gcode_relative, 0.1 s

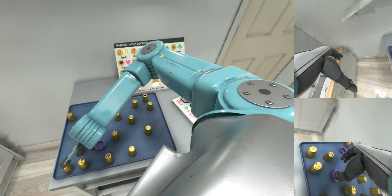R 435 -107 905, -1 0 -100, 99 -11 0, 50, tips 15 14 125, 21 79 126, 4 79 125. L 521 226 1426, 0 0 -100, -100 0 0, 96, tips 15 12 123, 21 -106 124, 4 -106 125. Base. Head -52 46. Camera 104 -63 1404, 43 -55 -72, -79 -62 0

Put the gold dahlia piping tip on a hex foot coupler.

T1 G91 G1 X3.3 Y20.7 Z-0.4 A0.0 B0.0 C1.0 S50.1
